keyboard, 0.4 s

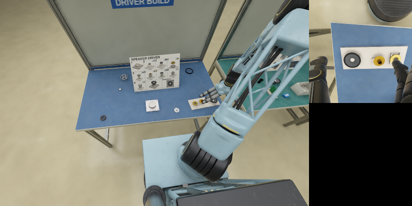R 491 802 538, 0 100 0, -99 0 -13, 152, tips 0 -93 176, 30 124 158, 0 90 178, -30 124 158. Base. Camera 916, 0 85 52, 100 0 0

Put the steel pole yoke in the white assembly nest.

> a60 r1 s11 q3 x10 thumb 0 10 0 middle 0 -10 0
